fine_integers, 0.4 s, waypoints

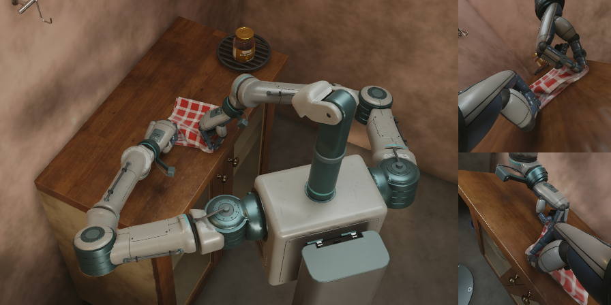R 454 138 915, -17 -1 -98, 36 93 -7, 0, tips 16 42 122, 17 55 121, 7 33 70, -8 29 64, -17 31 56. L 516 237 910, 43 -34 -84, -66 52 -55, 0, tips 21 -45 80, 19 -45 117, 6 -37 88, -9 -31 78, -20 -32 71. Camera -656 421 2358, 59 -18 -79, -27 -96 1
45385,13781,91518,-5529,-29184,571,0,1575,4212,12168,1693,5479,12069,655,3272,6998,-758,2851,6410,-1697,3116,5649,51611,23655,91034,-12209,25114,-7489,0,2134,-4479,7994,1862,-4483,11703,605,-3692,8845,-887,-3117,7779,-1952,-3204,7089

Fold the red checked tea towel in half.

45381,13737,91611,-5556,-29404,345,0,1791,6042,11360,2016,3748,11366,694,3257,7003,-773,2877,6368,-1656,3117,5686,51643,23726,90803,-12227,25126,-7470,0,2072,-4487,8010,1991,-3886,11374,624,-3627,8739,-869,-3179,7804,-1961,-3217,7114
